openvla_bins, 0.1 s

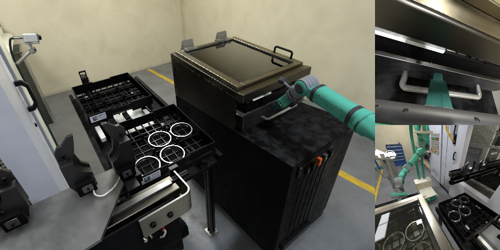R 461 -95 1193, -11 24 97, 81 -55 22, 0. Camera 1429, -9 -84 -54

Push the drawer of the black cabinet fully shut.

126 126 131 128 128 128 0
